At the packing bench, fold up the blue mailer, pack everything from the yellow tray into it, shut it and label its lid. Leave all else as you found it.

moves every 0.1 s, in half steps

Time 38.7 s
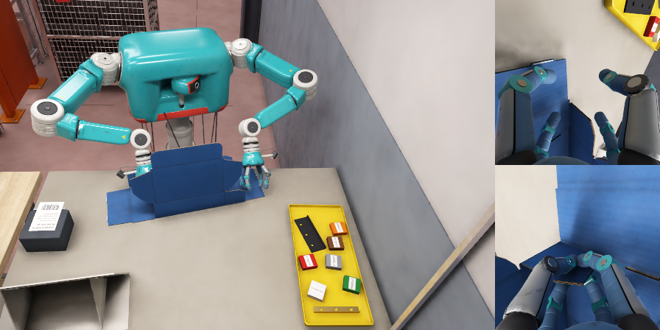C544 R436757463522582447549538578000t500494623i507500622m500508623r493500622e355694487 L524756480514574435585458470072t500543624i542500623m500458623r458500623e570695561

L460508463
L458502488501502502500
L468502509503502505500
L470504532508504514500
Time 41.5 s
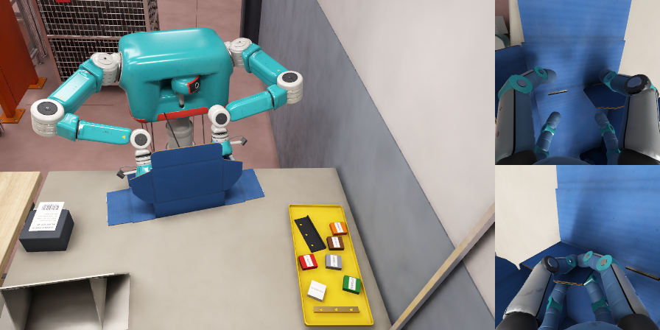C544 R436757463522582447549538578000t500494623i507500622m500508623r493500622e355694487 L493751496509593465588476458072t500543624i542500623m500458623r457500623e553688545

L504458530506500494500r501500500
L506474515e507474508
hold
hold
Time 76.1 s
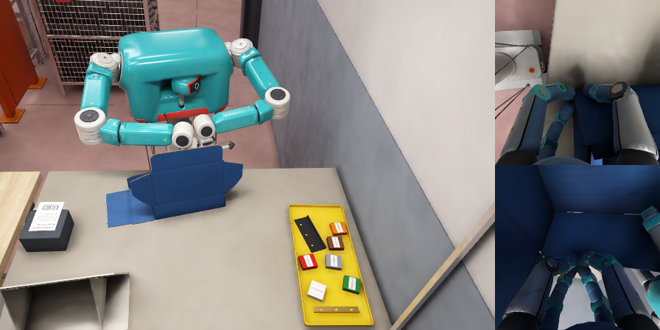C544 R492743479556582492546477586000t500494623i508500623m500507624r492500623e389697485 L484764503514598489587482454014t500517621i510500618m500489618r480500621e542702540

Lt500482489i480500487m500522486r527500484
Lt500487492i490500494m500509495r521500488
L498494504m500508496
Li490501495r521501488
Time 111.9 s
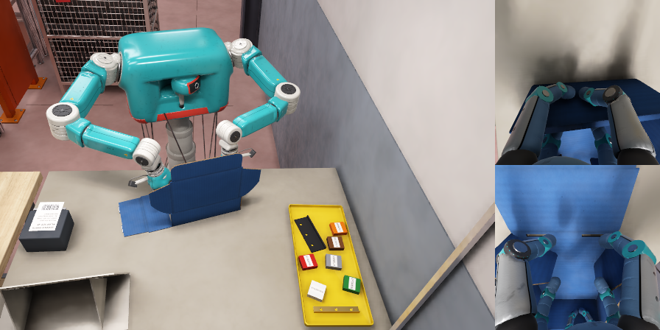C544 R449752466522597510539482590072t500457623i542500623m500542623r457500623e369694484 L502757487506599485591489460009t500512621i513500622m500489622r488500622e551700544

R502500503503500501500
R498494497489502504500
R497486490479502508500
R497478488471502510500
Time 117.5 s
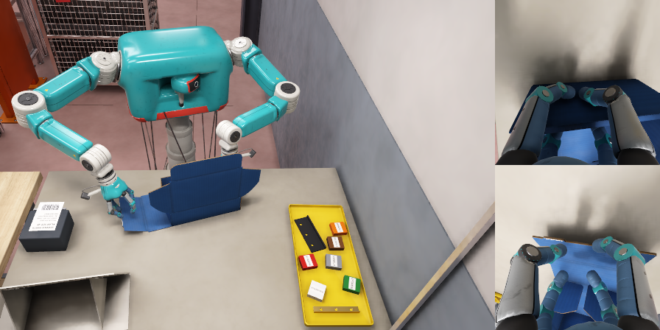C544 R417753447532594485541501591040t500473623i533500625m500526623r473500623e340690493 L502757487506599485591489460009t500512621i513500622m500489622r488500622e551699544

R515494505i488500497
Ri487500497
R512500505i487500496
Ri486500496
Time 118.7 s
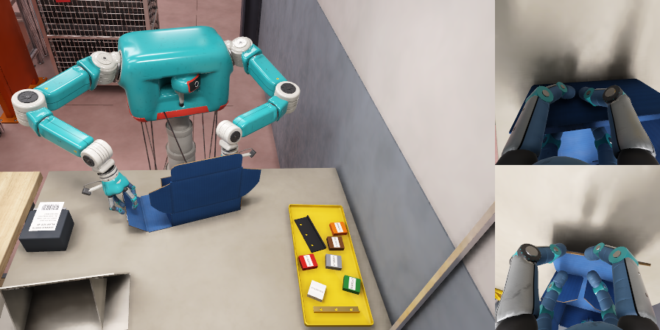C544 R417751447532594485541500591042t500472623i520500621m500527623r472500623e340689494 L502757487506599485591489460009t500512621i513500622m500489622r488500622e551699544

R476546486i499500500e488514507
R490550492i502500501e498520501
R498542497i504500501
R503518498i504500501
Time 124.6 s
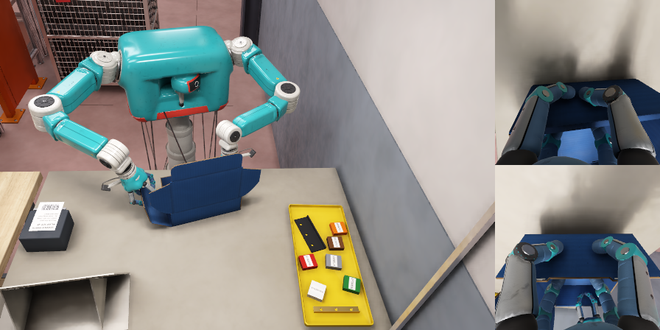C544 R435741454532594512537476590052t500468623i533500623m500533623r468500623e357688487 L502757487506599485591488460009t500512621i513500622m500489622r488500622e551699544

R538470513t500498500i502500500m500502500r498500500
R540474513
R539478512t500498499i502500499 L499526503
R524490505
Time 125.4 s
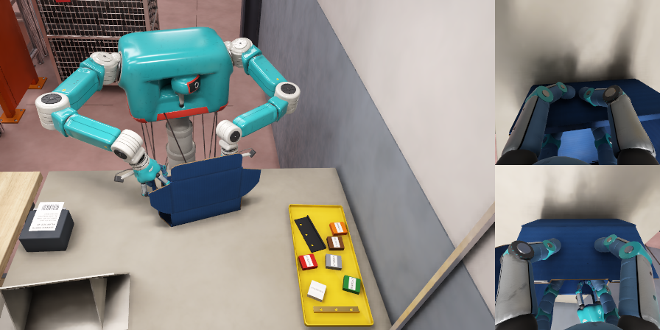C544 R444735457532594512537476590057t500464622i536500623m500534623r466500623e363685485 L502757487506599484591488460009t500512621i513500622m500489622r488500622e551700544

R520496507i497500500m500497499r503500499
R539492512t500499500i500500501m500502500r498500500
R551494516t500497501i502500501m500506501r494500501
R555500519t500496501i504500500m500507501r493500501
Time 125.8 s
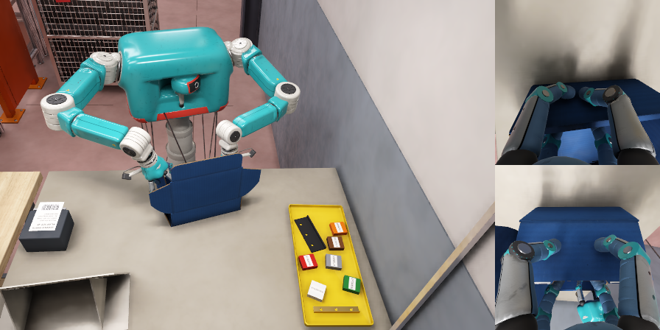C544 R451734460532594512537476590056t500464623i536500623m500534623r466500623e369684484 L502757487506599484591488460009t500512621i513500622m500489622r488500622e551700544

R553508520
R550516517t500497500i504500500m500504500r496500500
R546522515t500498500i502500500e538508498
R540526513e532506500
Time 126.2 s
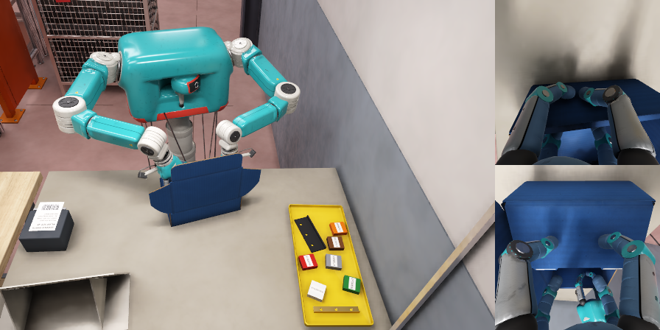C544 R462736464532594512537476590066t500460623i542500623m500539623r461500623e377686484 L502757487506599485591488460009t500512621i513500622m500489622r488500622e551699544

R526518508
R504508500m500501500r499500500
R478490490
R454476481t500498500m500501500r498500500
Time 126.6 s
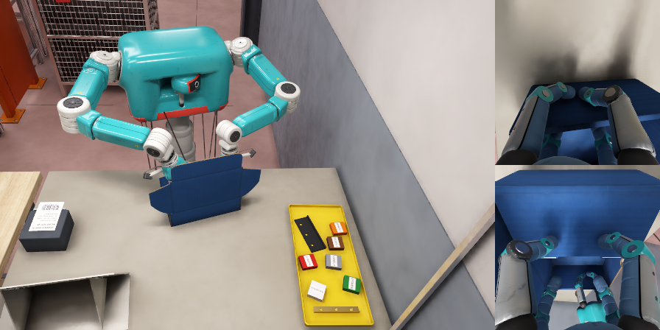C544 R463737465532594512537476590066t500460623i541500623m500540623r460500623e378686484 L502757487506599484591489460009t500512621i513500622m500489622r488500622e551699544

R442470476m500501500r499500500
R439472476i502500500m500502500r498500500
R438482474
R435496473t500498500i503500500m500502500r498500500
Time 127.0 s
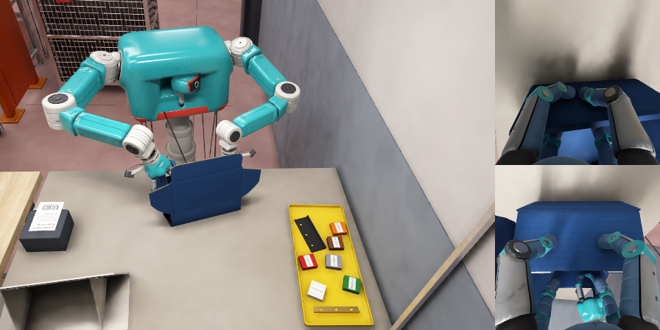C544 R450732460532594512537476590070t500458623i542500623m500541623r459500623e368684485 L502757487506599484591488460009t500512621i513500622m500489622r488500622e551699544

R435506473e452498510
R439510476m500502500r498500500
R446516479
R454520481
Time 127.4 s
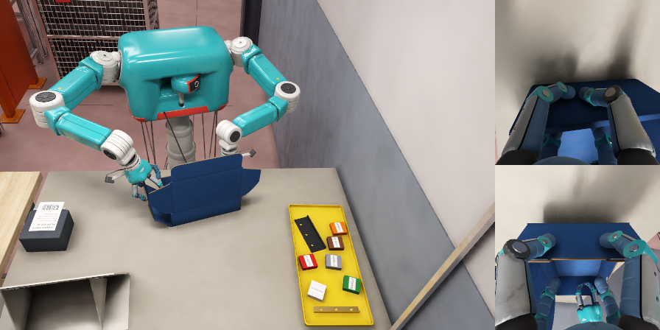C544 R437734455532594512537476590073t500457623i544500623m500543623r457500623e358684487 L502757487506599484591488460009t500512621i513500622m500489622r488500622e551699544

R473512486
hold
hold
R483486507490502503500t500498500i501500500m500502500r499500500
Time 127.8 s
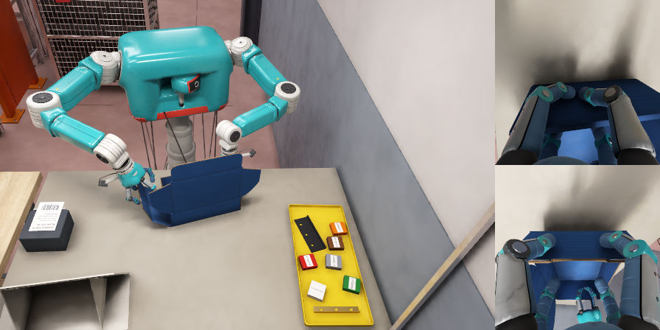C544 R433736453532594512537476590073t500457623i544500623m500543623r457500623e356685487 L502757487506599484591488460009t500512621i513500622m500489622r488500622e551699544

R461474516481504507500i502500500r498500500
R436472522481506507500t500498500m500502500
R416480524484504505500
R408498522492502498500r499500500e412478552
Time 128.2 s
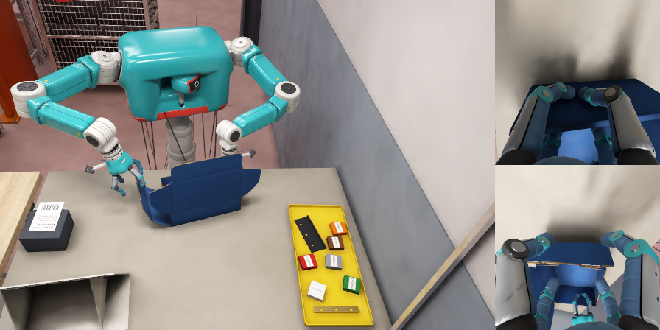C544 R420731458528596498541490591077t500455623i545500623m500545623r455500623e341680494 L502757487506599484591488460009t500512621i513500622m500489622r488500622e551699544

R413516521499502494500e419488555
R439542522501500495500
R473566521502500496500t500499500i501500500m500501500r499500500
R503566521504500495500
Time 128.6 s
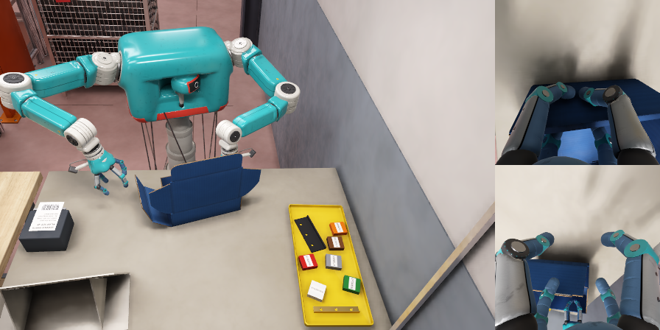C544 R406739463532595497541489590078t500454623i546500623m500545623r455500623e328680502 L502757487506599484591488460009t500512621i513500622m500489622r488500622e551699544

R524554525503500494500t500499500m500502500r498500500
R546526526503500494500t500499500i501500500
R560502523503500494500m500501500r499500500
R566486521502500492500
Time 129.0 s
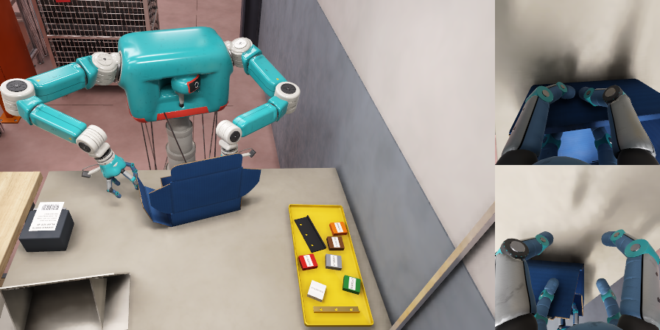C544 R415746469537593499541485590080t500453623i546500623m500547623r453500623e331684500 L502757487506599484591488460009t500512621i513500622m500489622r488500622e551699544

R566484521504500491500t500501500i498500500m500498500r502500500
R562492522504500491500i499500500m500499500r501500500
R558500519502500492500t500502500i498500500m500498500r502500500
R552504518501500495500t500506499i492500499m500492499r508500499e533506481
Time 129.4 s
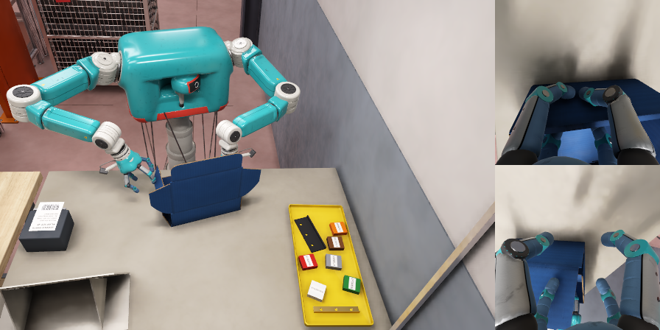C544 R429744474543590501540480590078t500454623i545500623m500546623r455500623e337687495 L502757487506599484591488460009t500512621i513500622m500489622r488500622e551699544

R547508516502500496500t500512498i482500497m500482497r517500497
R540512513t500522495i470500492m500469492r530500492
R534512510t500498501i503500501m500503501r496500501
R520508507r485500504
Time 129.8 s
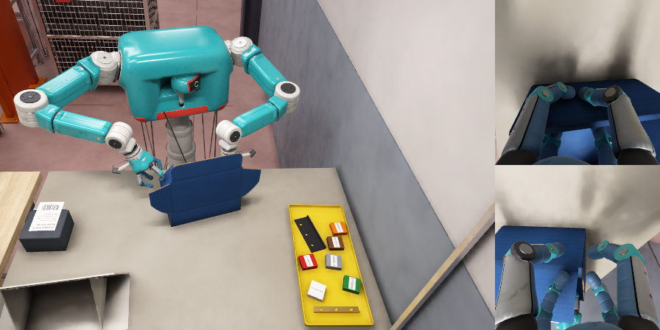C544 R438746477545589501540479589042t500470621i525500619m500525620r478500617e344688492 L502757487506599484591488460009t500512621i513500622m500489622r488500622e551699545

R509506504501498502500i517500504r474500507
Rr471500506
R504506500t500499500r473500504
Rr481500501
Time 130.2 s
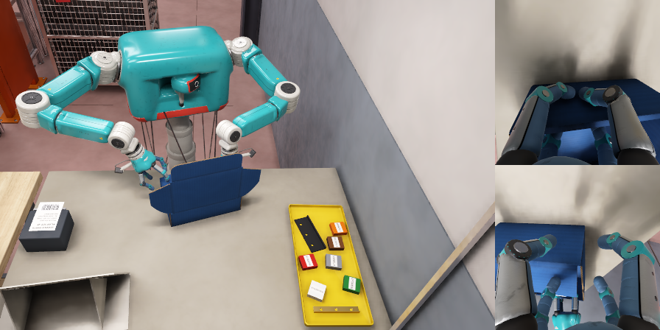C544 R439746477545589501539479590070t500458623i541500623m500541623r454500624e344688491 L502757487506599484591488460009t500512621i513500622m500489622r488500622e551699544

hold
R501502497r497500500
Rr502500500
R502502496499500503500t500501500i499500500m500499500r496500499
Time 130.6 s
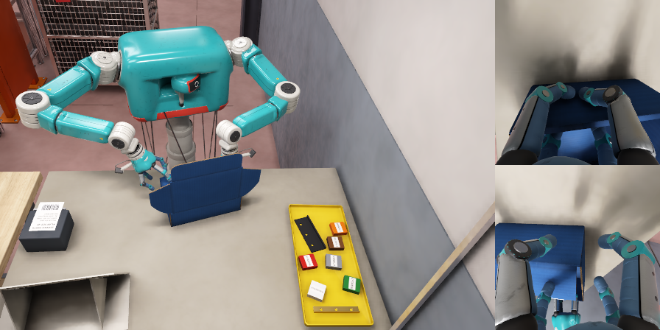C544 R439746478545589502539479590070t500458623i541500623m500541623r445500624e345689491 L502757487506599484591488460009t500512621i513500622m500489622r488500622e551699544

R512506500497500511500r508500500
R522512506493500520500i500500499m500501500r510500500
R527516510491500528500i501500500m500501500r512500500
R524520509490500534500t500502500i499500500m500499500r512500500
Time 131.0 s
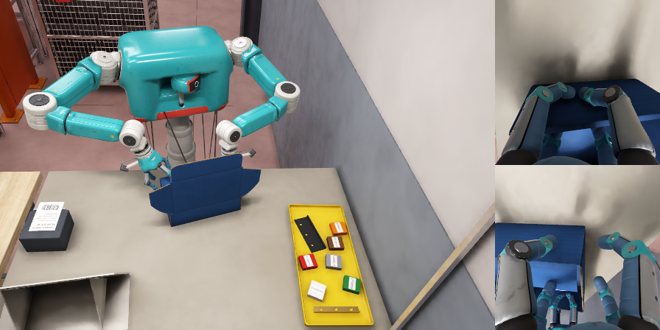C544 R442748479533594497541488590069t500459623i541500623m500541623r450500623e353688488 L502757487506599484591488460009t500512621i513500622m500489622r488500622e551699544

R516520504490500529500t500503499i496500500m500496499r502500500
R506518499493500520500t500511498i484500497m500484497r512500499
R499516498496500516500t500520494i472500491m500472491r525500495
R498516497496500514500t500524492i468500487m500468487r534500490
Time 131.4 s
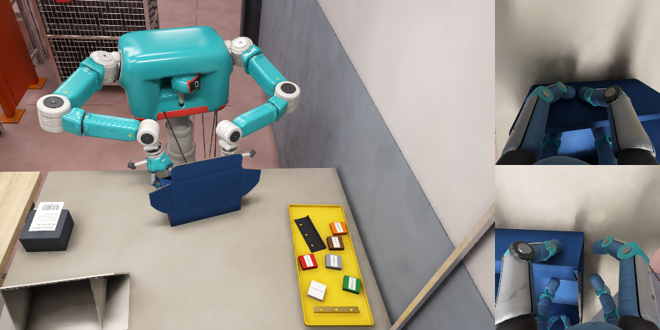C544 R444752479517598491542501591046t500468622i527500620m500527620r460500622e364687485 L502757487506599484591488460009t500512621i513500622m500489622r488500622e551699544

R499514498497500511500t500517494i480500492m500480492r526500493
R498516501498498508500t500518494i486500495m500486495r518500494
R502516499497498506500t500512497i496500501m500494500r503500501
R503520498499500505500t500508499i500500503m500498502r502500501
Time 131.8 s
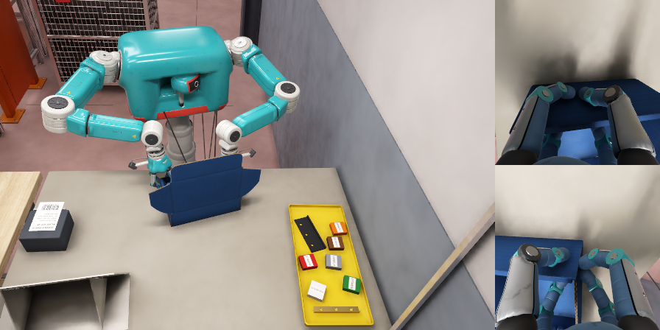C544 R442755479510599488542507591020t500479619i510500614m500512616r479500618e366687485 L502757487506599484591488460009t500512621i513500622m500489622r488500622e551699545

R502522496500500504500t500503500i505500504m500503503r497500502
R502522496500500504500i504500503r499500501
R501520497500500504500t500504499i499500500m500499500r503500499
R498518497t500505498i496500498m500496498r508500497
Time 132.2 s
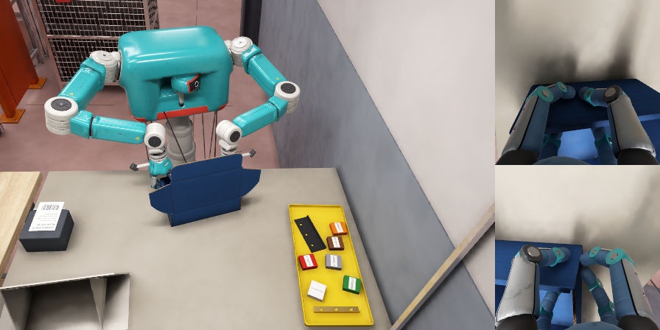C544 R442757479507599487542509590022t500479620i513500618m500514618r475500620e368688484 L502758487506599484591488460009t500512621i513500622m500489622r488500622e551699544

R496518498501500502500t500514494i485500491m500485491r521500490
R495520496502500503500t500518490i482500487m500481486r527501485
R494520494t500519490i482500487m500481487r526500487
R493522492t500519489i481500486m500481486r527500486
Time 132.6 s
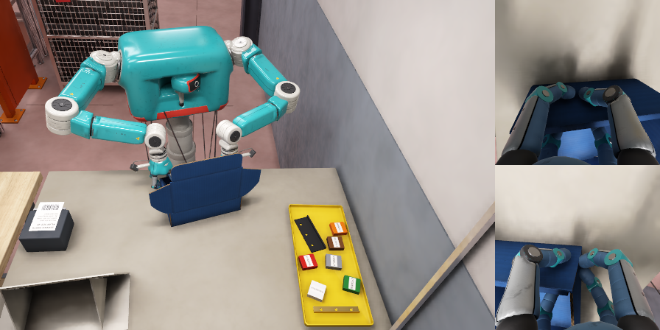C544 R442758479507599486541510591018t500480619i511500617m500511617r474500619e368688484 L502758487506599484591488460009t500512621i513500622m500489622r488500622e551699544

R491522493t500519489m500481486r529500485
R490524492m500481486
R489524490 L501530502
R489522490i486500490m500484489r527500486
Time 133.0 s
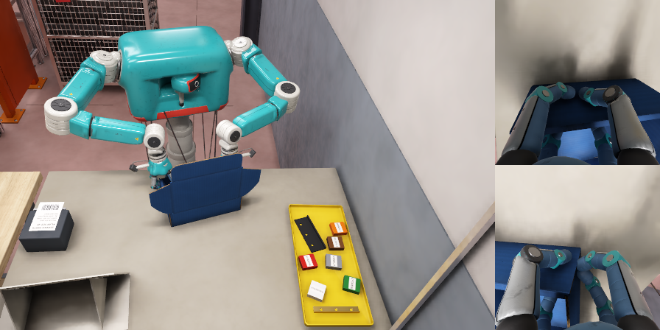C544 R442758479507599486541510591014t500481619i507500614m500508615r475500619e367689485 L502758487506599484591488460009t500512621i513500622m500489622r488500622e551699544

Re504502500
hold
hold
hold
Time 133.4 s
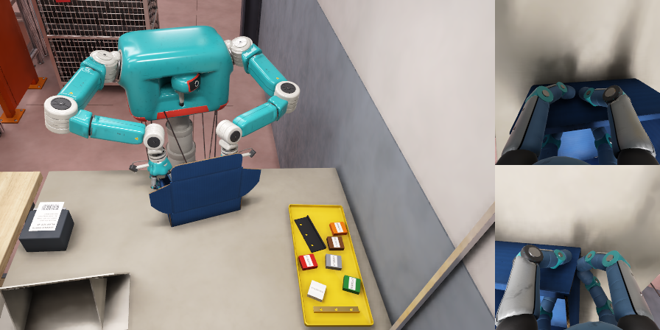C544 R442758479508599486540510591013t500481619i507500614m500508615r475500619e367688485 L502758487506599484591488460009t500512621i513500622m500489622r488500622e551699544

R492516491
R492510491
R492504491
R492500491
R492494491
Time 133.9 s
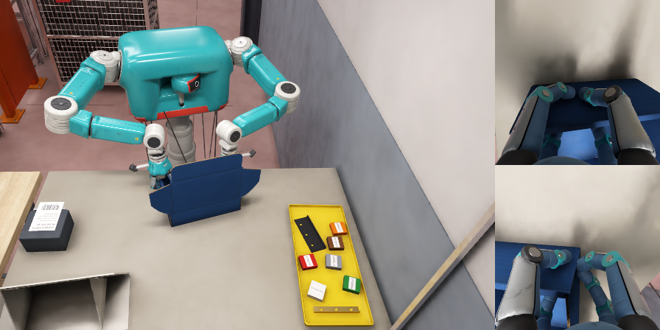C544 R442758479507599487540509591013t500481619i506500614m500507615r474500619e368687485 L502758487505599484591489460009t500512621i513500622m500489622r488500622e551699544

R493490492 L501528502
R494490494
hold
hold
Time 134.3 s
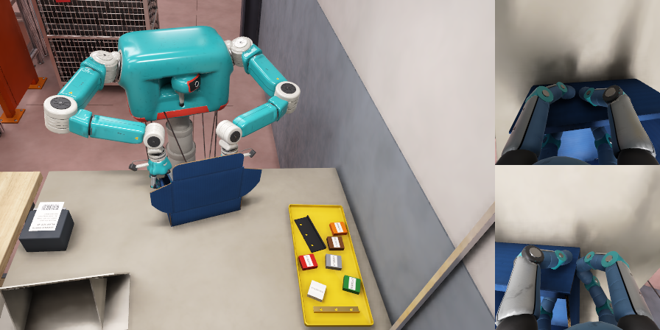C544 R441757479506599487541509591012t500482618i506500614m500507615r475500620e368687485 L502758487505599484591489460009t500512622i513500622m500489622r489500622e551699544

hold
R497498495t500515492i490500492m500488491r526500487
R500500496t500506498i501500501m500499500r516500495
R502500496t500494503i516500507m500515506r503500501
R506500499t500489504i524500509m500522508r495500503
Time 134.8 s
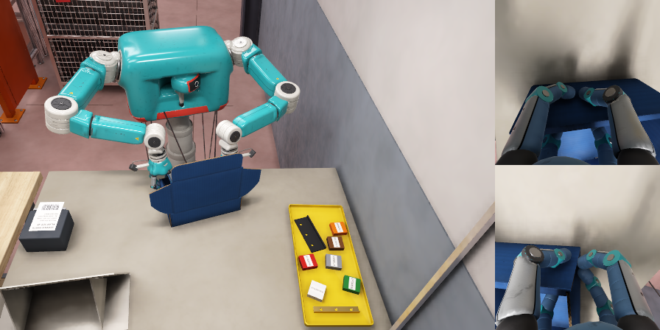C544 R442758479506599487541509591021t500479621i513500618m500513618r476500621e368687484 L502758486505599484591489460009t500512621i513500622m500489622r488500622e551699544

Rt500488503i523500507m500521506r493500503
R506500499t500490502i513500503m500512503
R506502499t500492501i510500501m500510501r491500501
R504502500t500497500i505500500m500506500
